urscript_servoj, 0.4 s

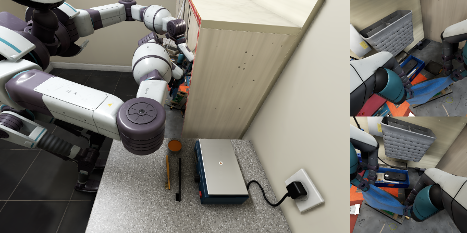R joints 120 25 -85 122 55 -99 120, 637 90 148, -1 25 -97, 92 -38 -11, 0, tips 21 46 154, 25 65 155, 9 56 78. L joints 126 64 -91 114 89 -57 29, 696 206 153, -20 -17 -97, -89 44 11, 0, tips 22 -49 153, 24 -68 155, 9 -56 79. Torso joints 320. Camera 590 -657 647, 7 71 -70, 100 -3 8
servoj([2.0941, 0.4363, -1.4825, 2.1245, 0.9686, -1.7344, 2.0889]) # right
rq_move(255) # right
set_thumb([0.021, 0.046, 0.154]) # right
set_index([0.025, 0.065, 0.155]) # right
set_middle([0.009, 0.056, 0.078]) # right
servoj([2.2059, 1.1179, -1.5943, 1.9860, 1.5554, -0.9948, 0.5116]) # left
rq_move(255) # left
set_thumb([0.022, -0.049, 0.153]) # left
set_index([0.024, -0.068, 0.155]) # left
set_middle([0.009, -0.056, 0.079]) # left
set_torso([0.320])

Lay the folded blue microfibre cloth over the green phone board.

servoj([2.0892, 0.4721, -1.5286, 2.1070, 0.8492, -1.7031, 2.0407]) # right
set_thumb([0.022, 0.061, 0.149]) # right
set_index([0.027, 0.050, 0.150]) # right
set_middle([0.009, 0.055, 0.079]) # right
servoj([2.1539, 1.0734, -1.5825, 1.9477, 1.4705, -0.8807, 0.5277]) # left
set_thumb([0.023, -0.063, 0.149]) # left
set_index([0.027, -0.054, 0.151]) # left
set_middle([0.009, -0.055, 0.079]) # left
